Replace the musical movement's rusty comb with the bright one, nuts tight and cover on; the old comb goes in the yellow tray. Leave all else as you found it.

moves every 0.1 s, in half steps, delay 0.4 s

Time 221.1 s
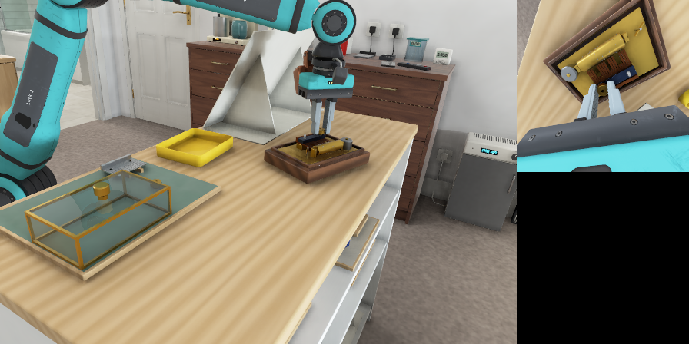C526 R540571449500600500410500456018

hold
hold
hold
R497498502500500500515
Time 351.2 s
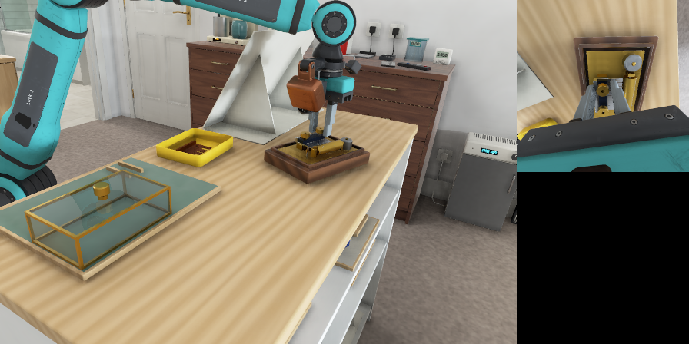C526 R539571449500600500584500446027

R498496499501354498500
R497496501501354498500
R497498500500352500500
R497498500500352500500
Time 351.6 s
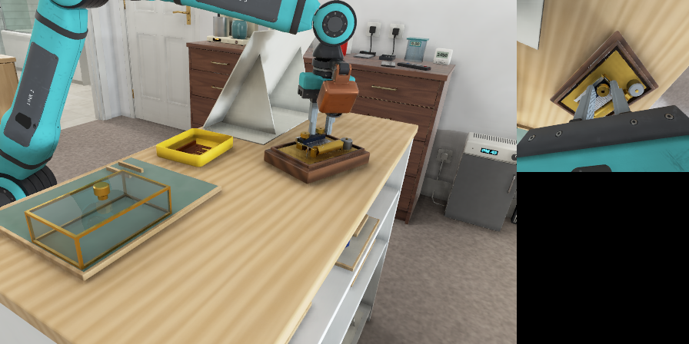C526 R539571449499600500597501526027

R497496499500354500500
R498496499500354500500
R498496498500354500500
R500498500500354500500
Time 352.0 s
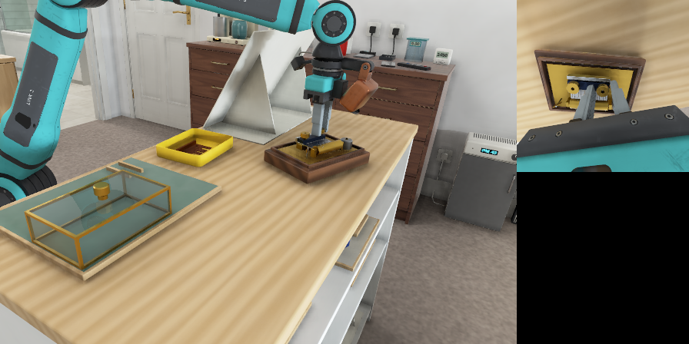C526 R539571449500600500546500589027

R500498500500354500500
R498498499500354500500
R496496499500354500500
R496496498501354502500
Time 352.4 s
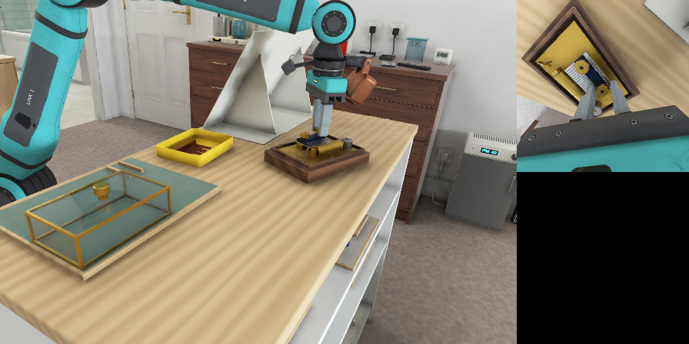C526 R539571449500600499465501594027

R497496499501354502500
R498498500500354502500
R498498500500352500500
R498498500500364500500
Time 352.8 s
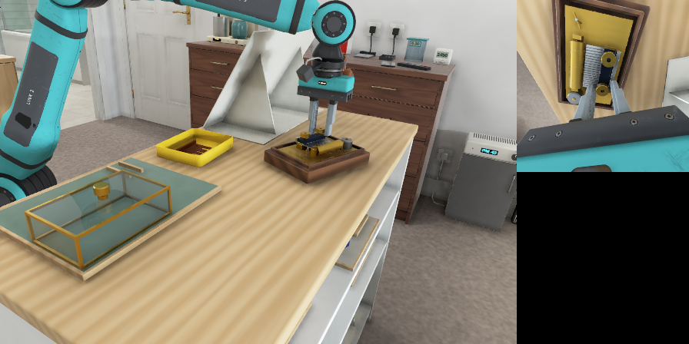C526 R540571449500600499407501537027

R498496499500382500500
R498496499500414500500
R497496500500450500500
hold
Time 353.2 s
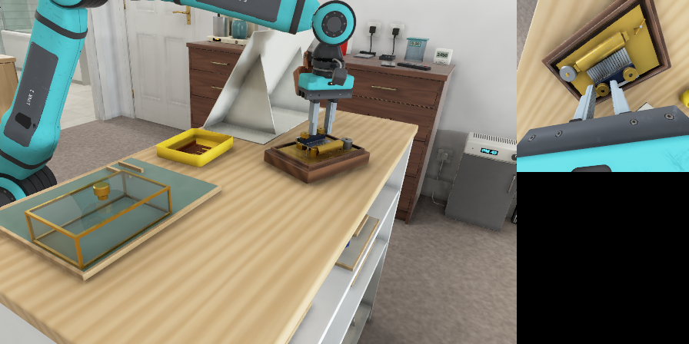C526 R539571449500600500410500456027

hold
hold
R499498498500500500500
hold
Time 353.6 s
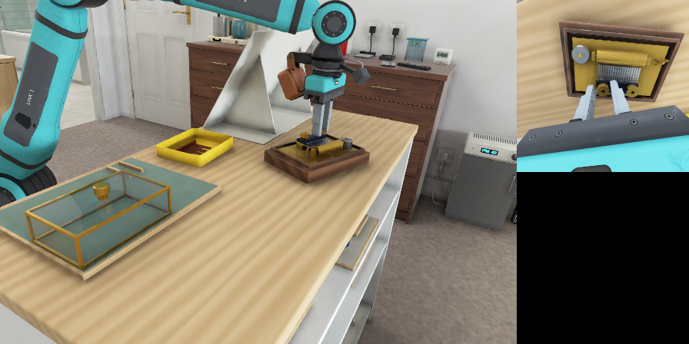C526 R539571449500600500447500415027

R497498499500500500485
R497496499
hold
hold
R497496499500504500500
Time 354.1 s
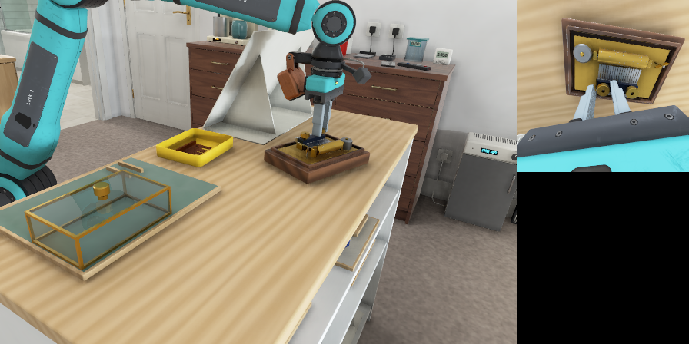C526 R540571449500600500450500414027

R497496499500528500500
R497496499500558500500
R497496499500594500500
R497496500500620500500
R499496499501636499500
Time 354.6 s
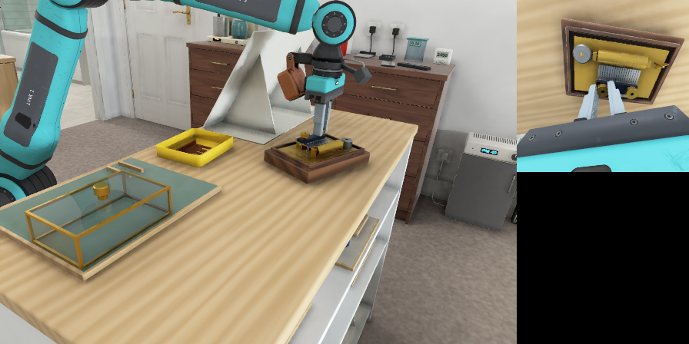C526 R539571449500600500449500414018

R498496499501644498500
R498496499501646498500
R498496500500646500500
R498496500500646500500
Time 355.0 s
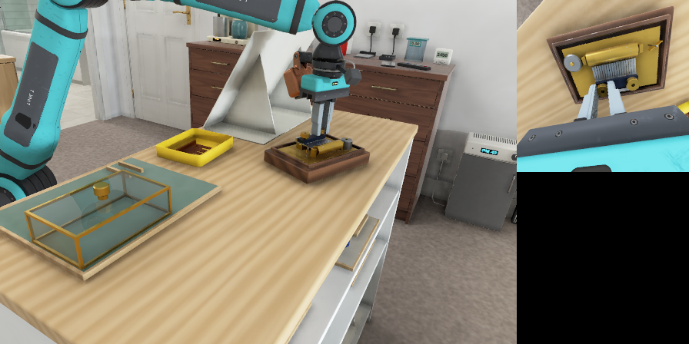C526 R540571449500600500418500443018

R498496500500646498500
R497496499499646498500
R497496500499646498500
R497496497500646500500
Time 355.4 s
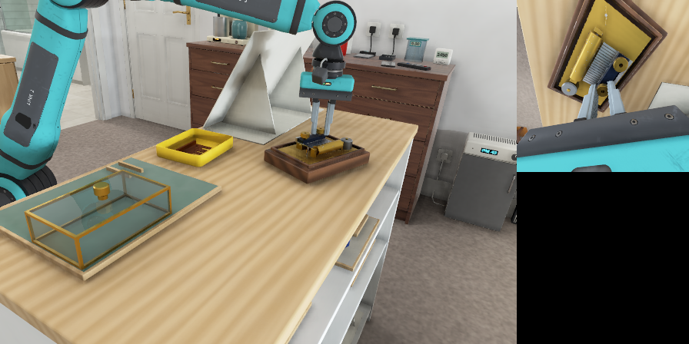C526 R540571449500600500402500522018

R497496498500646500500
R496496499500646500500
R496496500500648500500
R496496498500648500500
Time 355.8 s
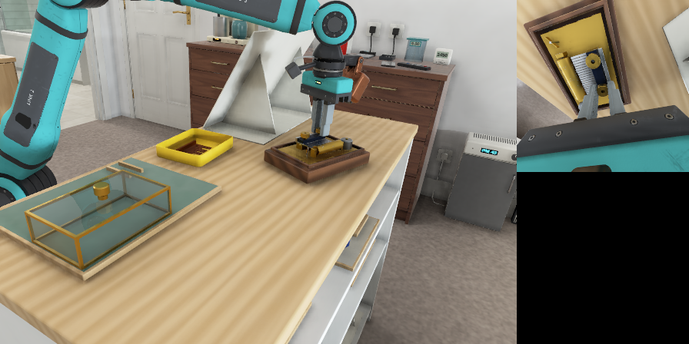C526 R540571449500600500450500587018

R497496499500646500500
R497496499500646500500
R497496500500646500500
R498496499500646500500
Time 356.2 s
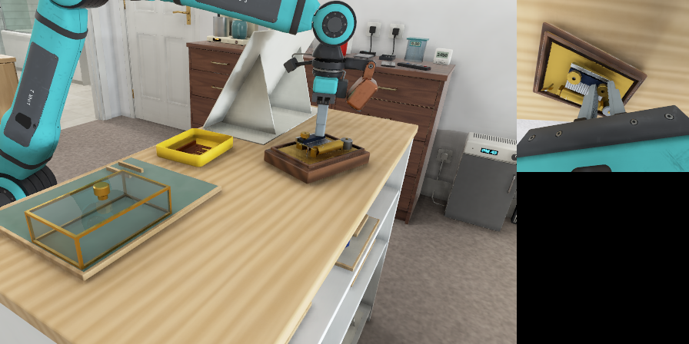C526 R540571449500600500531500595018

R498496499500646500500
R498496500500646500500
R498496500500648500500
R498496500500648500500
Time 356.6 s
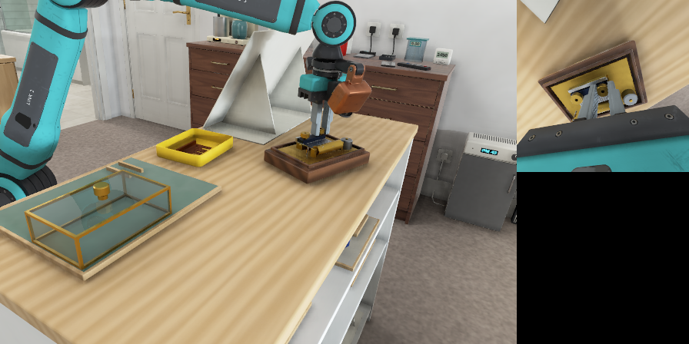C526 R540571449500600500591500541018

R497496499500644500500
R499496498500626500500
R497496497500604500500
R497496498500568500500
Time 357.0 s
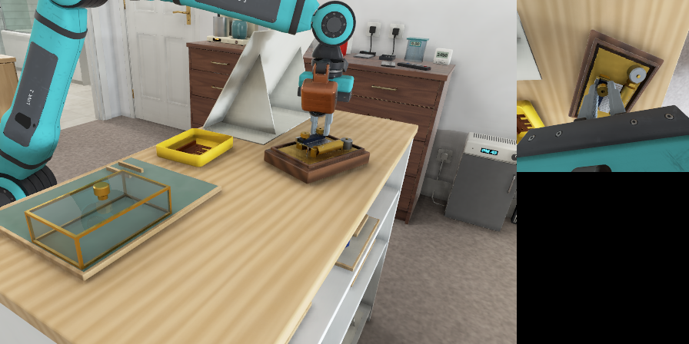C526 R540571449500600500592500460018

hold
hold
hold
hold
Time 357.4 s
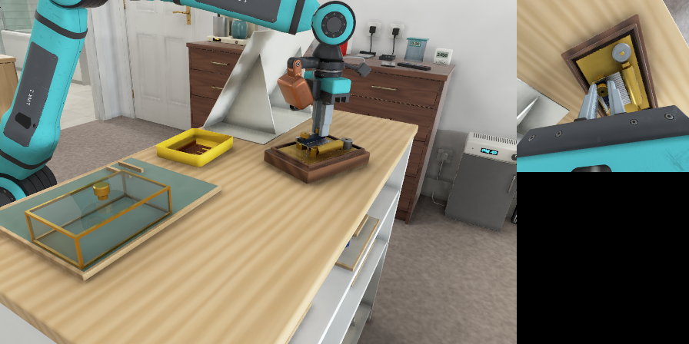C526 R539571449500600500540500408018

R496496499500500500515
R496496499500500500509
R498496499
hold
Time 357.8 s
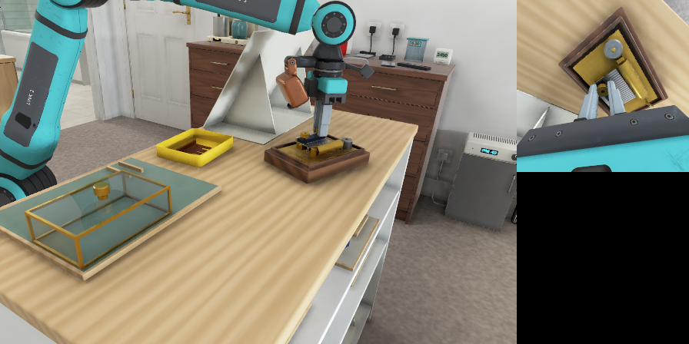C526 R539571449500600500526500403018

R498498499500496500500
R498496499500472500500
R496496499500444500500
R498496499500406500500
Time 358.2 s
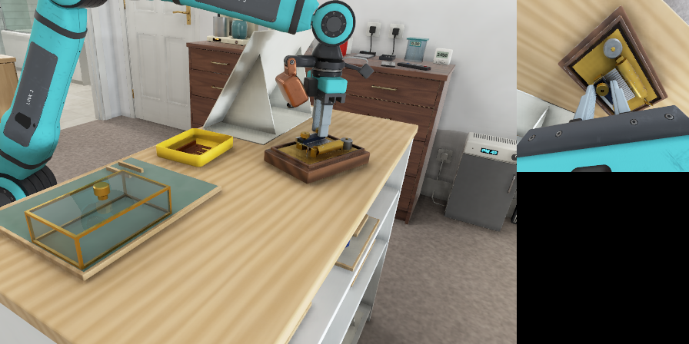C526 R539571449500600500525500403027

R496496499500380500500
R496496500500362500500
R496496499500356500500
R497496500500354500500
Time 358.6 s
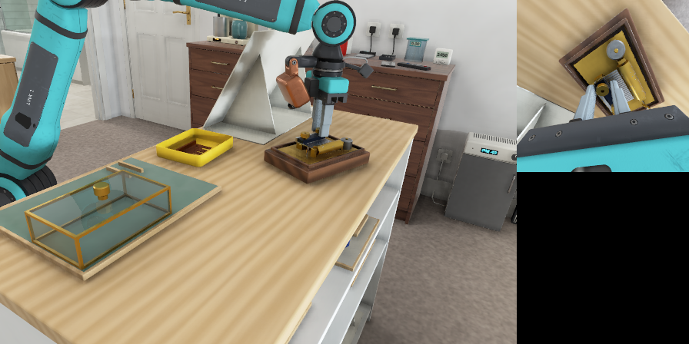C526 R539571449500600500537500407027

R498498501500354500500
R498498501500354500500
R498498500500354500500
R498496500500354500500
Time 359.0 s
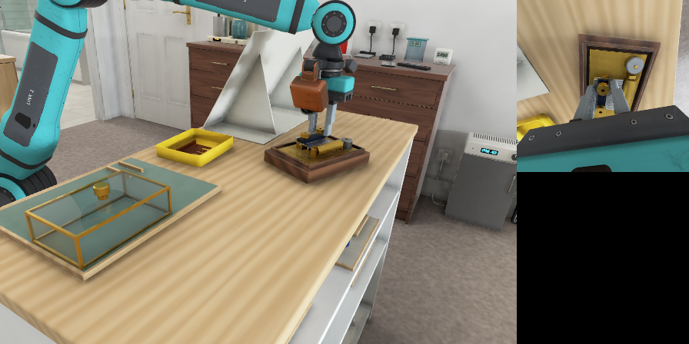C526 R539571449500600500589500455027

R498496499500354500500
R498496499501354498500
R499498499501354499500
R497498499500354500500
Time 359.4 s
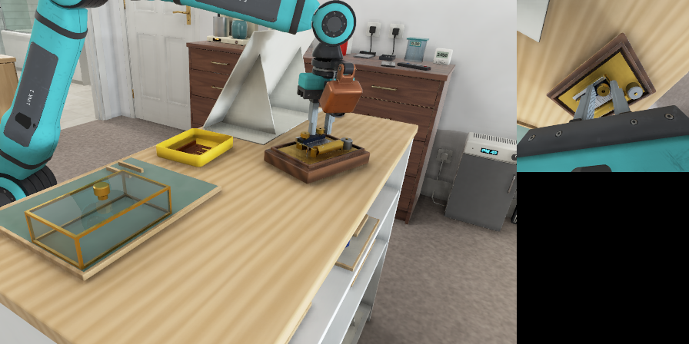C526 R539571449500600500593500536027

R497498499500352500500
R498498500500352500500
R498498500500354500500
R498498499500354500500
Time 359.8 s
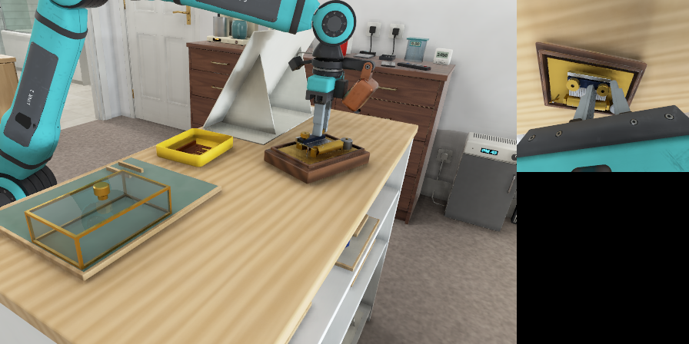C526 R540571449500600500536500593027

R498496499500354500500
R498496499500354500500
R499494498501354502500
R497494499501354502500
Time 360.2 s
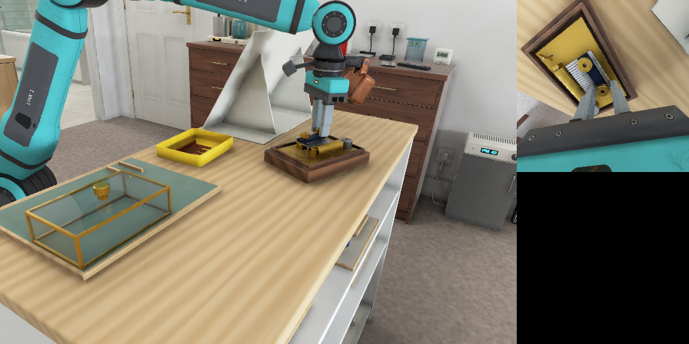C526 R540571449500600499455500589027

R498496501500354500500
R498496500500354500500
R498498500500356500500
R498498499500372500500
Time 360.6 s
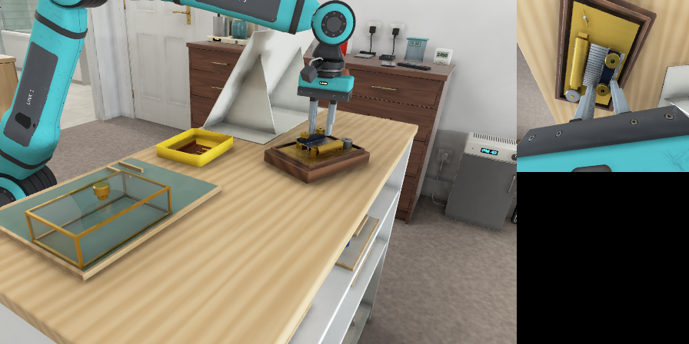C526 R540571449500600499404500527027

R498498499500396500500
R497496500500432500500
hold
hold
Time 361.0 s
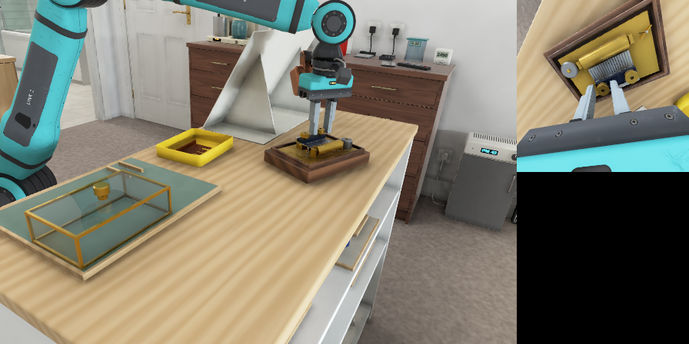C526 R540571449500600500415500447027

hold
hold
hold
R497498499500500500485
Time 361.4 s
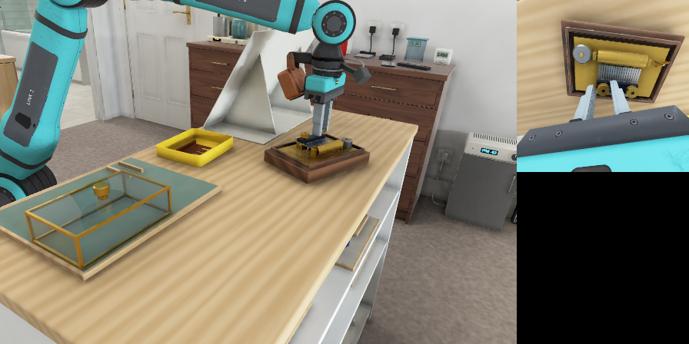C526 R540571449500600500449500414027

hold
hold
hold
R499498498500516500500
R499498498500542500500
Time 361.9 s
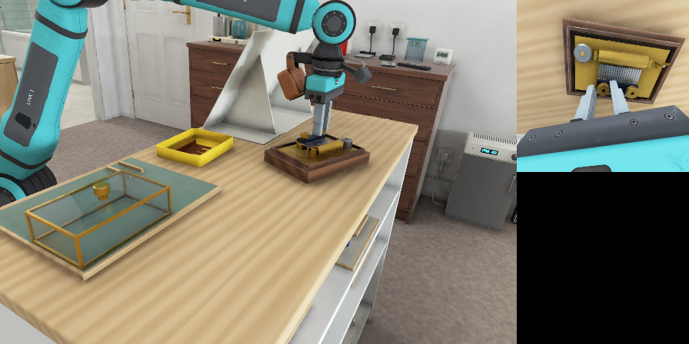C526 R539571449500600500450500414018

R499498498500576500500
R499498498500608500500
R499498498500630500500
R498498499500642500500
R498498499500646500500
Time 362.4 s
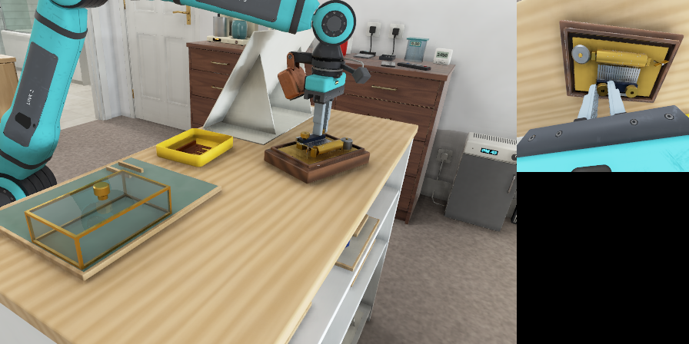C526 R539571449500600500443500418018

R499498497501648498500
R498498498500646498500
R498498496500646498500
R497498497499646498500
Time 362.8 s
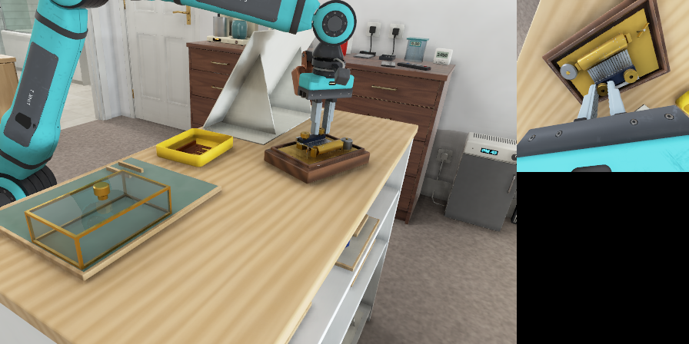C526 R540571449500600500405500470018

R496498498499646498500
R497498497499646499500
R497498498498646499500
R496498498500648500500
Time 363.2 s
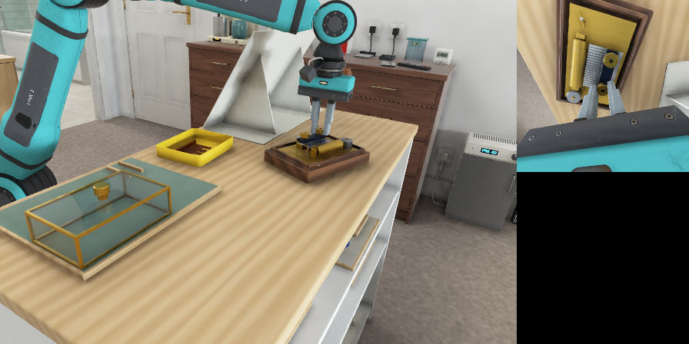C526 R540571449500600500414500551018

R496498499500648500500
R496498500500648500500
R496496499500646500500
R496496500500646500500
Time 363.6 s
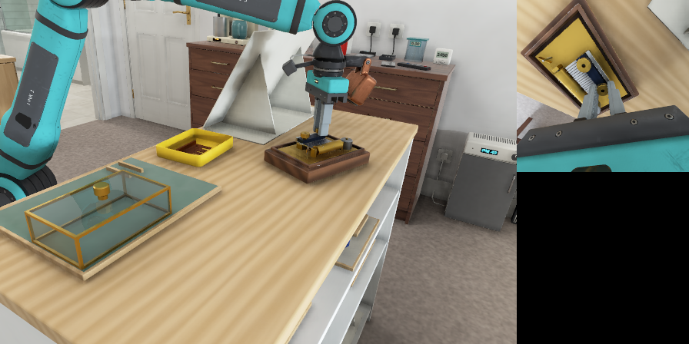C526 R540571449500600500479500598018

R494496499500646500500
R496496499500646500500
R496494500500646500500
R496494499500646500500
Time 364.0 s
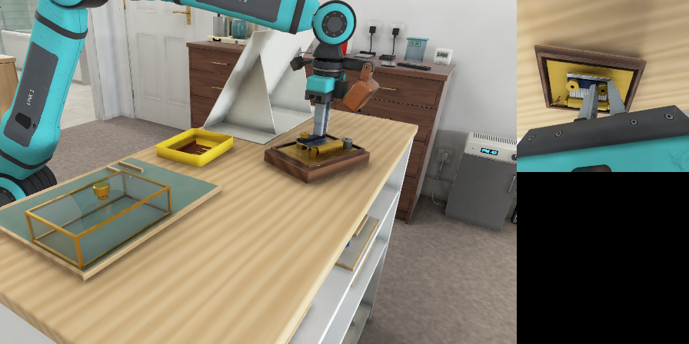C526 R540571449500600500559500581018

R496494500500646500500
R498494500500646500500
R498494501500646500500
R497496499500636500500
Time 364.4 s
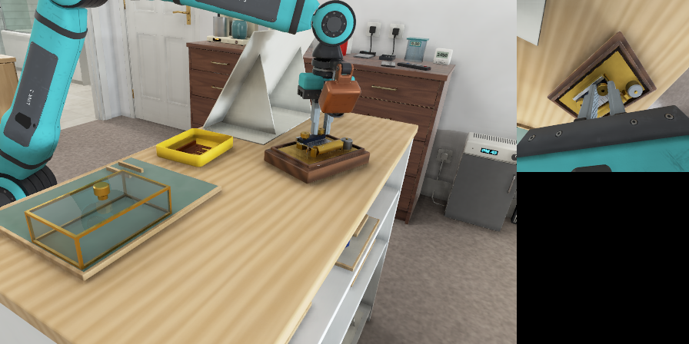C526 R540571449500600500599500511018

R497496500500618500500
R498496499500586500500
R498496499500550500500
hold
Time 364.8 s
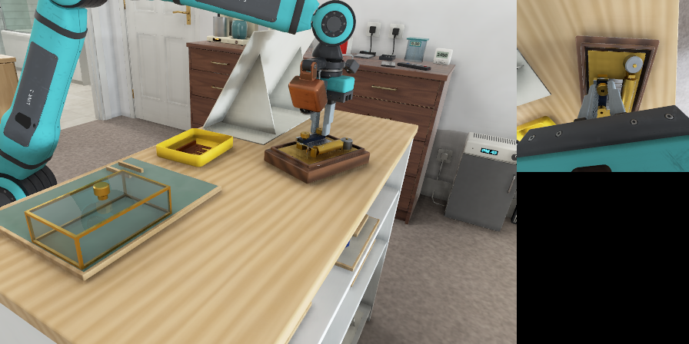C526 R540571449500600500575500434018

hold
R498496499500502500500
hold
hold
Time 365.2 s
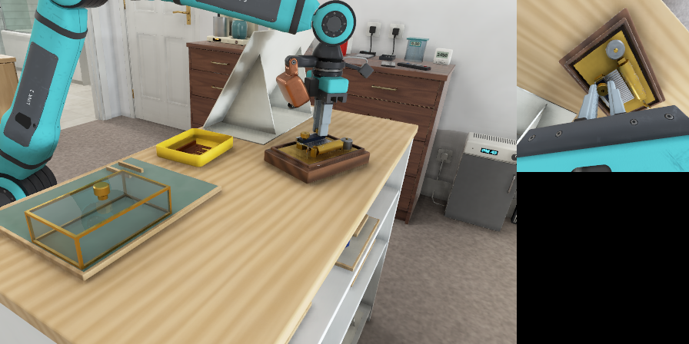C526 R539571449500600500529500404018

R498496499500500500514
R498496499500500500509
R498496499500496500500
R496496499500472500500
R496496499500444500500
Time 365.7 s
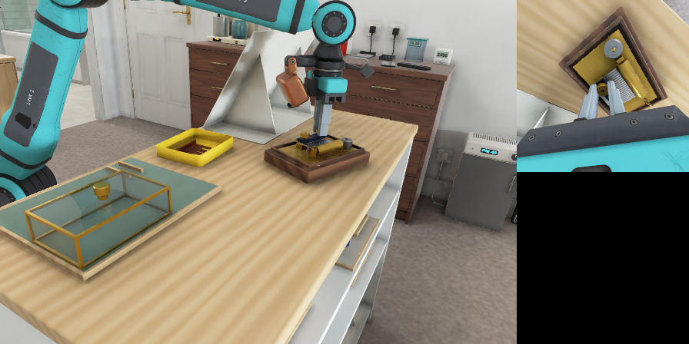C526 R539571449500600499525500403018

R496498499500406500500
R497498497500380500500
R497498498500362500500
R497498497500356500500
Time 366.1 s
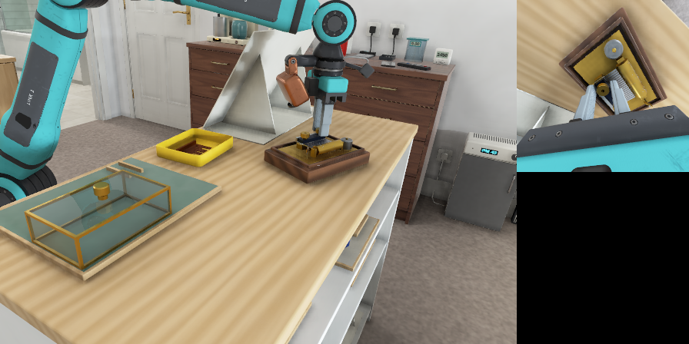C526 R540571449500600499529499404027

R497498500500354500500
R498498501500354500500
R498498501500354500500
R498496500500354500500
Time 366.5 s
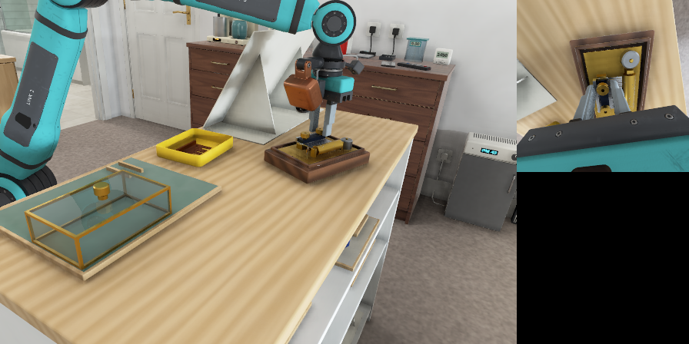C526 R539571449500600500578500437027

R498496500500354500500
R498496499500354500500
R496496500500354500500
R496498499500354500500
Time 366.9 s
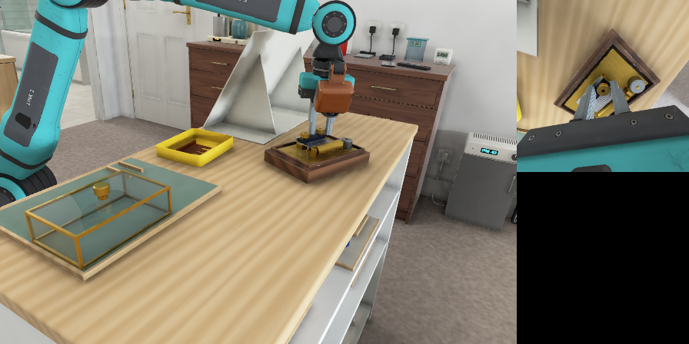C526 R539571449500600500599500516027

R497496499502352499500
R497496499502352499500
R498496498500354500500
R498496498500354500500
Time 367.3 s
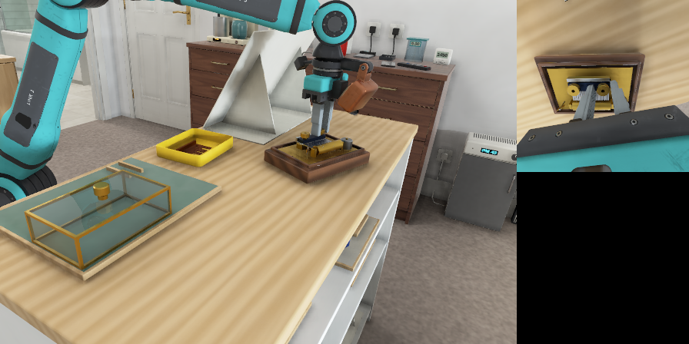C526 R540571449500600499555501584027

R498496499500354500500
R498496499500354500500
R497498500500354500500
R497498500500354500500
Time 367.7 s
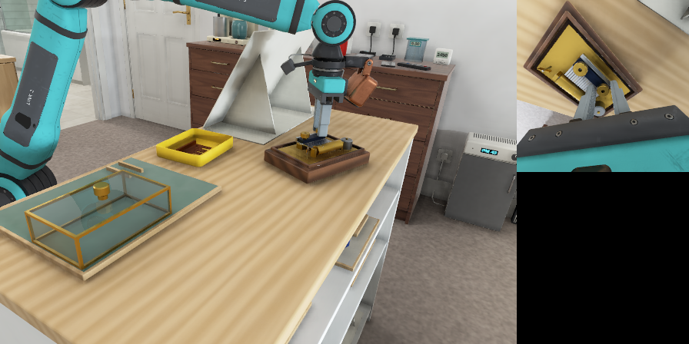C526 R539571449500600500475500597027

R497498499501354502500
R498496499501354502500
R498498498500354500500
R498498500500356500500
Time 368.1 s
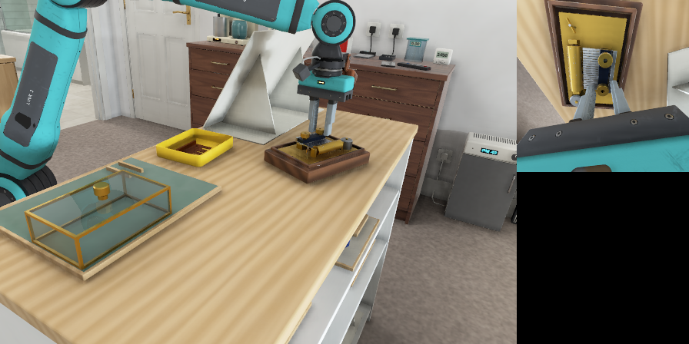C526 R539571449500600499411501546027

R498498499500372500500
R498496499500394500500
R499496499500432500500
hold
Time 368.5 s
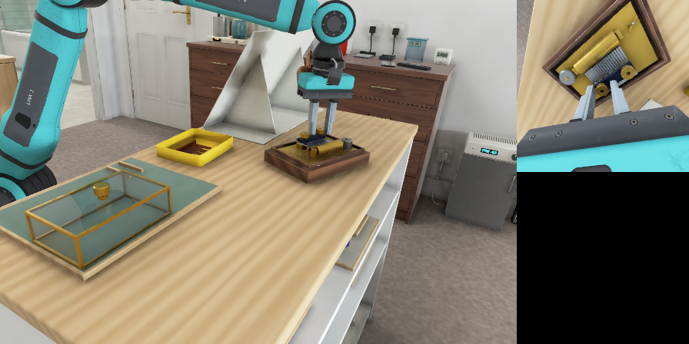C526 R539571449500600500406500466027

hold
R497498499
hold
hold
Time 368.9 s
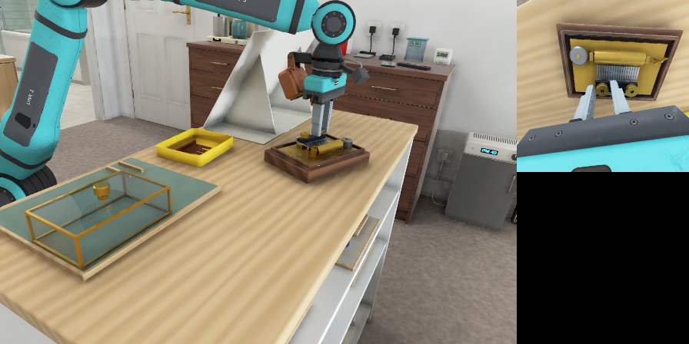C526 R539571449500600500445500416027

R497496499500500500485
hold
hold
hold
R497496499500514500500
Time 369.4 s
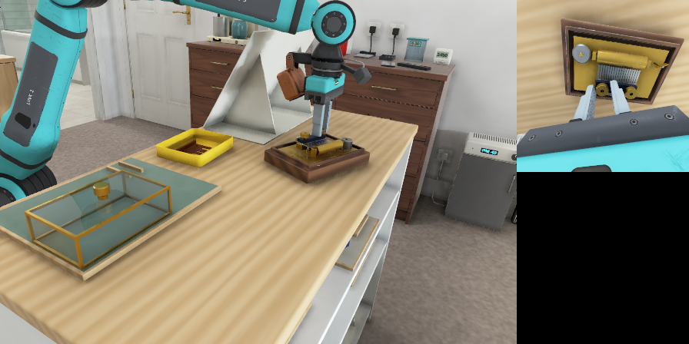C526 R539571449500600500450500414027

R497496499500542500500
R497496499500576500500
R497496499500608500500
R497496500500630500500
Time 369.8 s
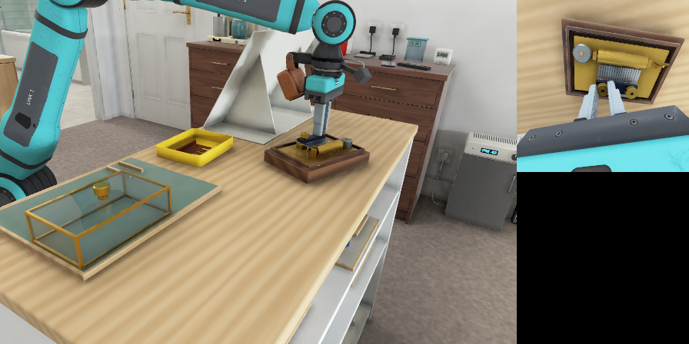C526 R539571449500600500450500414018

R498496499500642500500
R496496498500646500500
R498496499500646500500
R498496498500646500500
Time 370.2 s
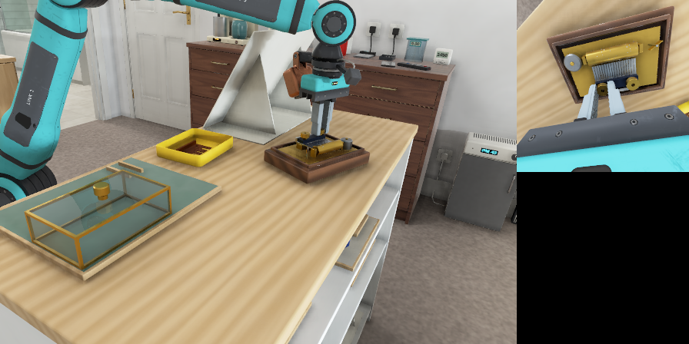C526 R539571449500600500418500443018

R498496498500646500500
R497496499500646500500
R496496498500646500500
R496496498500646500500
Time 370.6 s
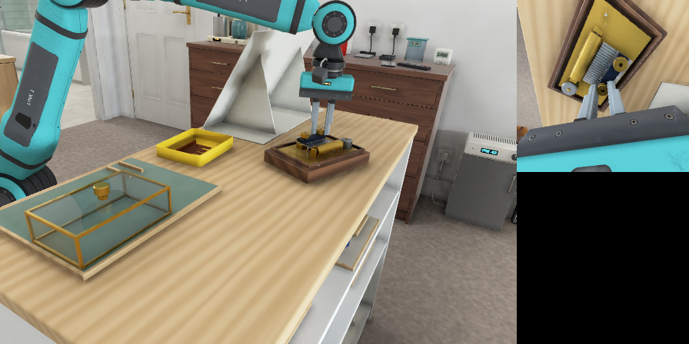C526 R540571449500600500402500522018

R496496499500646500500
R496496498500646500500
R496496499500646500500
R496496500500648500500
